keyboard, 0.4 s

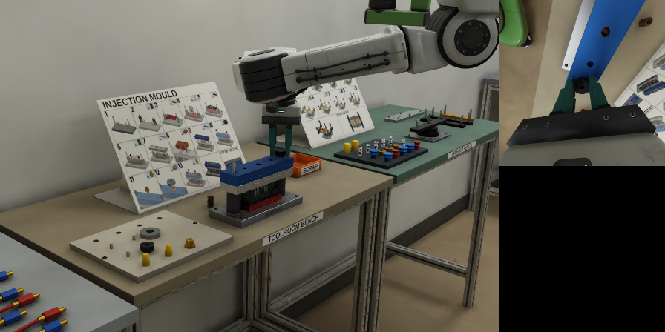R 88 431 1529, 0 100 0, -99 0 13, 29. Base. Camera 570, 1 30 96, 100 -2 0

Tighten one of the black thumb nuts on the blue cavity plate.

> s1 e51 x14
